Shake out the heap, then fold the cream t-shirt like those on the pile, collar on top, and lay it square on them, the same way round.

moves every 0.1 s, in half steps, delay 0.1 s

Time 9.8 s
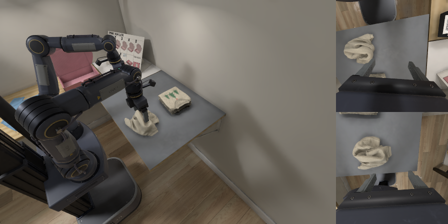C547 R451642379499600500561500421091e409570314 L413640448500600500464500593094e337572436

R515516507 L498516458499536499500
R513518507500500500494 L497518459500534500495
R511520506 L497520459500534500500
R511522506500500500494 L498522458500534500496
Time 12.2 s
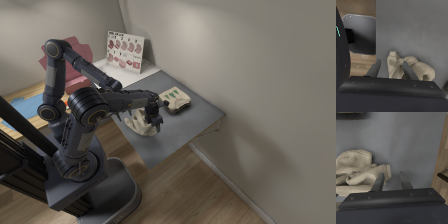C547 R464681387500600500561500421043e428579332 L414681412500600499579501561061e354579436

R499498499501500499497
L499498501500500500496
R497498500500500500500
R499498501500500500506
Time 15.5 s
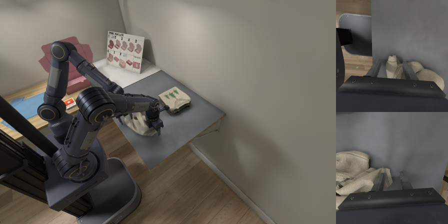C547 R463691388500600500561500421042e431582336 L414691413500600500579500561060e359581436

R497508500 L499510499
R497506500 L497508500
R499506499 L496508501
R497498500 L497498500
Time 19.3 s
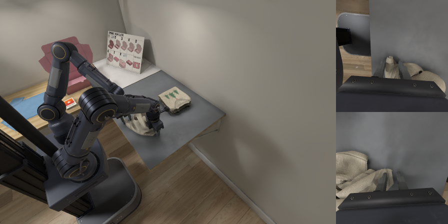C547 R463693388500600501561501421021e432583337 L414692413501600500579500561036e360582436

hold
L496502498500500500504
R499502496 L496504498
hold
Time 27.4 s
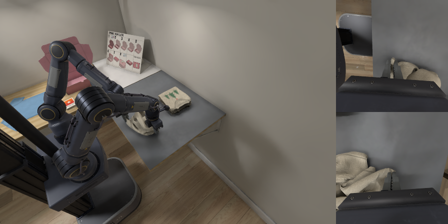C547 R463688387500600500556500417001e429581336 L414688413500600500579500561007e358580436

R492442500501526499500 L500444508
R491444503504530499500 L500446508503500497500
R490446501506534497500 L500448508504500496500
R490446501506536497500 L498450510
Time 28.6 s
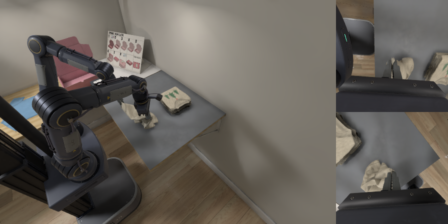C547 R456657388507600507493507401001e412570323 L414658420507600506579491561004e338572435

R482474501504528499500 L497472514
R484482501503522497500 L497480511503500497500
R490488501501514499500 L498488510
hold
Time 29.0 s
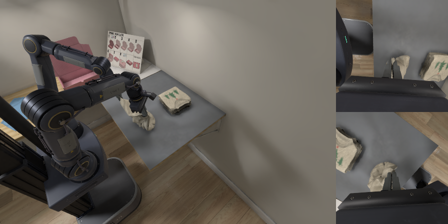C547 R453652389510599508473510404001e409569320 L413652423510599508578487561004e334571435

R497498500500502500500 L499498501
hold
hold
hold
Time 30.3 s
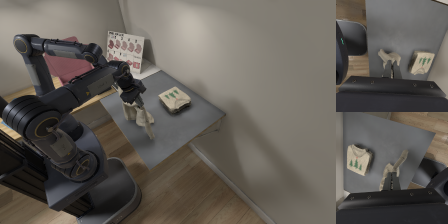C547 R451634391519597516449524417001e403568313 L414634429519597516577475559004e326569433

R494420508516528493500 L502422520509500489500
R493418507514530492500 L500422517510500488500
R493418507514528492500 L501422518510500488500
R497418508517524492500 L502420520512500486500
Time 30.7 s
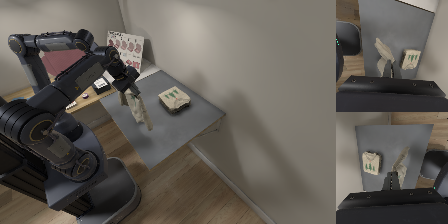C547 R450617393527594521435534432001e401568309 L414618433527594522574465557004e321569432

R498416510519520491500 L504416518512500483500
R497414511520518489500 L502416514512500483500
R497412511520518489500 L500414514512500483500
R498412510520518489500 L502414514513500482500
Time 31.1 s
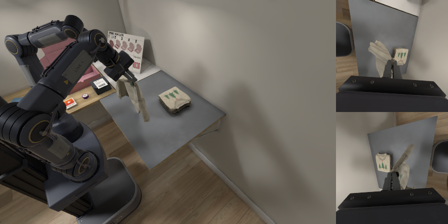C547 R450600395537588529429547448001e400568308 L415601437537588529570453554004e318568431

R497416508520516489500 L503416511515500483500
R497424508517514489500 L504424507512500486500
R497442506514510492500 L501442504509500489500
R498460504509508495500 L503458503506500492500
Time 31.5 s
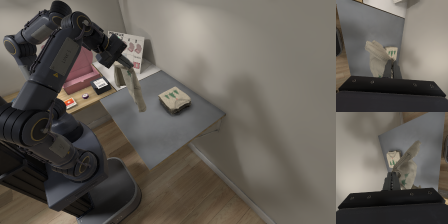C547 R450583397547581536428558463001e400568308 L416584440546581536564442549004e318568430

R497478500 L500478500
R499490499501502499500 L499492499
R499498499 L499498499501500499500
hold
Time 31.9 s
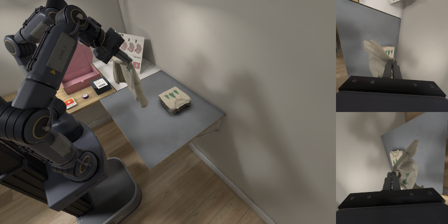C547 R450579397549579537428560466001e400568309 L416580440548579538563439548004e319568429

hold
hold
hold
L496500498
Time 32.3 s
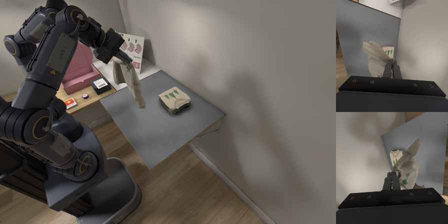C547 R450579397549579537428560467001e400568309 L416580440548579538563439548004e319568429

R496498498
L496498498
R497498497
L497498497
hold
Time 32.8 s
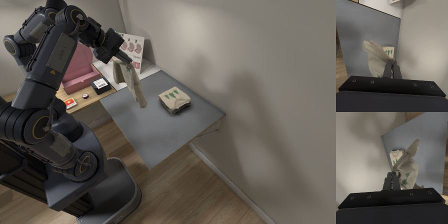C547 R450579397549579537428560466001e400568309 L416580440548579538563439548004e318568429

hold
hold
hold
hold
hold
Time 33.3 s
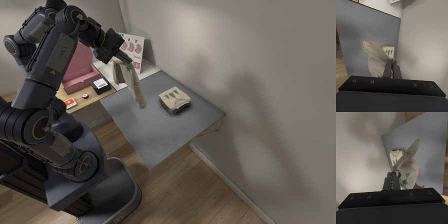C547 R450579397549579537428560466001e400568309 L416580440548579538563439548004e318568429

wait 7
R497456500 L496454498
R500430500 L499428501
R513504507 L511502512
R529608516 L529606525
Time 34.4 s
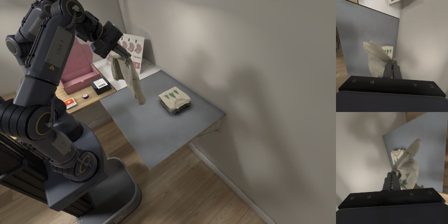C547 R450572397549579537427560467001e400567313 L416573440548579537563439548004e322568429

R515590507 L511588514
R476458481 L474456481
R451378466 L450378462
R483470488 L482470487
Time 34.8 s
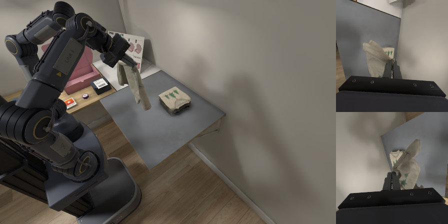C547 R452581398549579537428560466001e400568309 L418581442548579538563439548004e319568430

R533604529 L530606526
R535598528 L529598528
R488466490 L485464490
R456376462 L454372463
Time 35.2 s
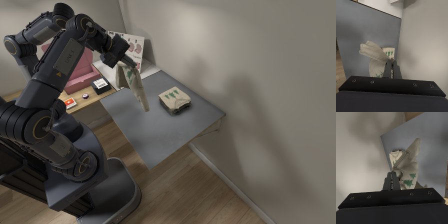C547 R453587400549579536427560466001e400568309 L419587443548579538563439548004e318568430

R483464483 L481462485
R532600522 L532600525
R537618528 L537618534
R492510497 L499508501
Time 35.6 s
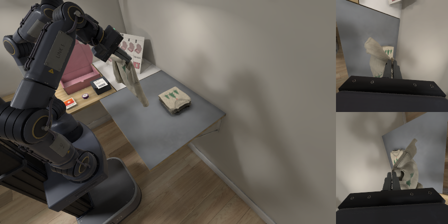C547 R451582398549579537428560467001e400568309 L417582441548579538563438548004e318568430

R464444476 L472440479
R472456479 L476452481
hold
hold
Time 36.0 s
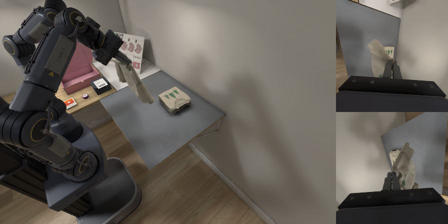C547 R449580396549579537428561467001e399568307 L415580440549579538562438548004e317568429

hold
hold
hold
R497498500
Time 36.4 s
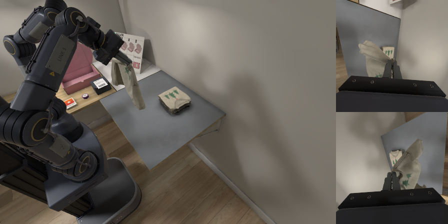C547 R449580396549579537428560467001e400568307 L415580440548579538563439548004e318568429

hold
hold
hold
hold
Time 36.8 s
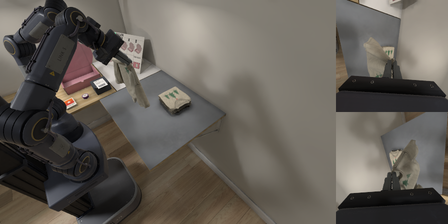C547 R449580396549579537428560466001e400568308 L416580440548579538563439548004e318568429

hold
hold
hold
hold
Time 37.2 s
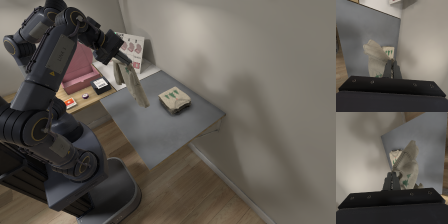C547 R449580396549579537428560466001e400568308 L416580440548579538563439548004e318568429

hold
R479498487499498501500 L481506485499500501500
R458498473496498504500 L463516469496500504500
R433502459494496506500 L440532452496500507500
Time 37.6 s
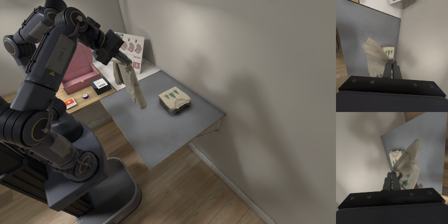C547 R448580396548580537427560466001e399568307 L415581439548580537563439549004e317568429

R423510451491496508500 L431546444493500510500
R417518447490496510500 L425558439491500511500
R419524450488496511500 L427562440490500512500
R430530456486496511500 L435566449490500512500
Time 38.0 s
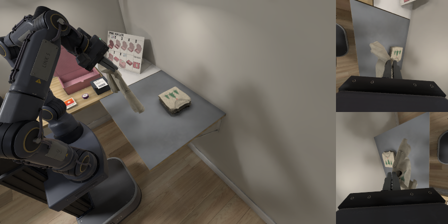C547 R434582386543584534426554461001e397570299 L402590428543584534566445551004e306568428

R443534463487496512500 L447570459488500514500
R461540474487494512500 L464576474490500515500
R478546485488494511500 L478580485490500515500
R489562494487496512500 L487588495488500514500
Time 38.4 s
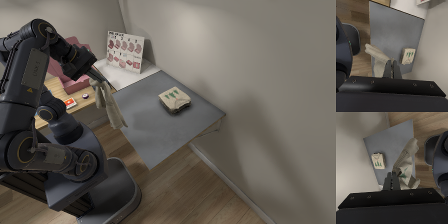C547 R422589378536589527423545454001e396572293 L391604420535589528571455555003e298570427

R493578498488496514500 L492596497490500512500
R496594498488496514500 L496604496490500512500
R496604498488496514500 L499608493488500514500
R497606500488496514500 L497606497488500514500
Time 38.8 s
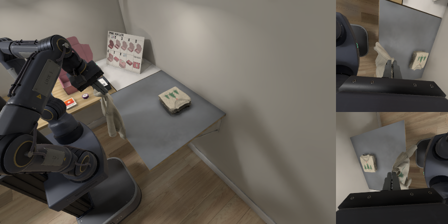C547 R420606378527594520421533448001e395572292 L389625419526594521574466558003e298570427

R499608501488496514500 L496602498488500514500
R503598503490496512500 L499590501490500512500
R511588509491498511500 L506580506490500512500
R525576520493498513500 L515568513491500511500
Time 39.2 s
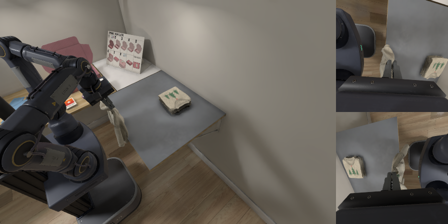C547 R420628378517598512420521443001e395571294 L389646418517598513577479560003e306569429

R539574532491498511500 L526564519491502511500
R554570542493498510500 L537560528493500510500
R562566548493498510500 L544558532493500510500
R568564551493498510500e541496604 L546554534493500510500
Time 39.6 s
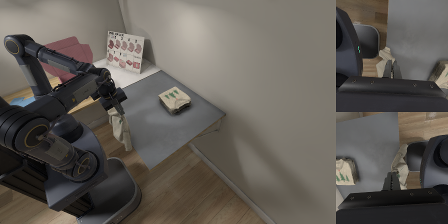C547 R428643384509599506420511441001e400568308 L394660422509599507579489561003e319569432

R569564550493496510500 L547550532491500511500
R565562548493496510500 L543548534493498510500
R564564544494498508500 L540546531494496508500
R557564543496500507500 L537544531496494507500
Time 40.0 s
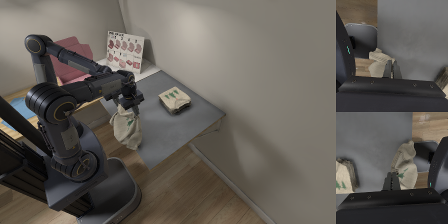C547 R442657395501600500421501439001e410569329 L404671430501600501579499562003e336573438

R557566543496500507500 L537546531496492507500
R556564541496500507500 L537544531496490507500
R558566541494500506500 L540542531496488507500
R556562541496500504500 L540540531496488507500
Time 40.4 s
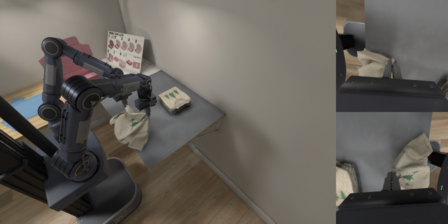C547 R455671404495600496421494439001e421577347 L412681436495600497575505566003e349579442

R556562541497500506500 L543538531496490507500
R551558540497500506500 L540534531497490506500
R546554537497500506500 L536526526497492506500
R536542529497500503500 L526518519497494503500
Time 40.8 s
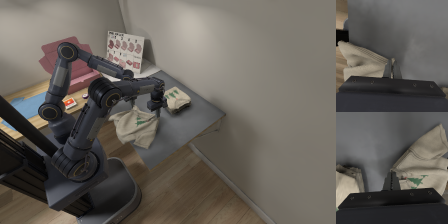C547 R466684413491599493421488440001e430590360 L421689443490599494570511571003e361588446

R524530519499500501500 L518512513497494503500
R510512507 L508506506
R503504503
hold
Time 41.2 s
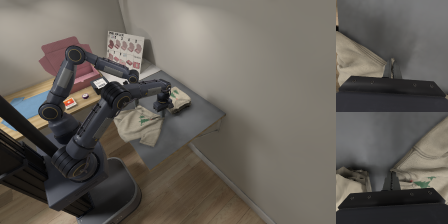C547 R472691417489599491421486440001e435599367 L426692446488599491566515573004e365592448

hold
R499498499
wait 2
R499496499
hold
R500498500
hold
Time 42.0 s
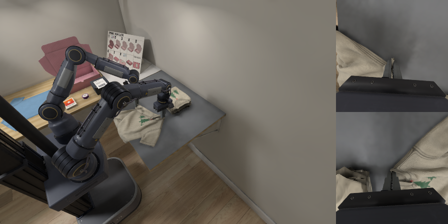C547 R472691418489599491421486440001e435599367 L426692446488599491566515573004e365593448

hold
hold
R497494497500500500520 L497496500501500499518
R497490497500500500531 L497492500501500499529
R497486497 L499490499
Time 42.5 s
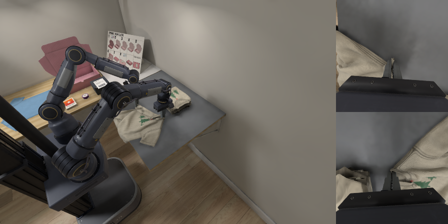C547 R472691418489599491421486440001e435599367 L426691446489599491566514573004e365592448

R497488500 L499488499
R497492500 L499490499
hold
L499498499
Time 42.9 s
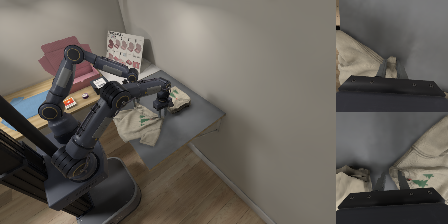C547 R472689418489599491421486440032e434598366 L426690446489599491566514574032e364591447

R499498499
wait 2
R501490499500494500503 L500490500500500500503
R501480499503486500508 L500478500500500500508
R504468499506478497500 L500466500
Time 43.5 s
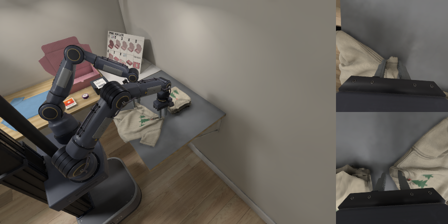C547 R472688417489599491423486438032e434598366 L426688447489599491566514574033e364591447

R506464497506472497511 L500460500500500500511
R506462497506466497500 L500462500
R506464494506462497500 L503466500
R506470492506462497500 L501474499501500499500
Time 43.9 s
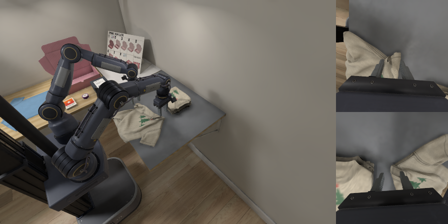C547 R474681417493600494438490422043e434595363 L426681447489599491566514574044e362589446

R503474489504462499500 L502478496503498497500
R503476486503462500500 L502482493504498496500
R503476483503462500505 L504482493504498496505
R505478482503464500500 L504484493503498497500
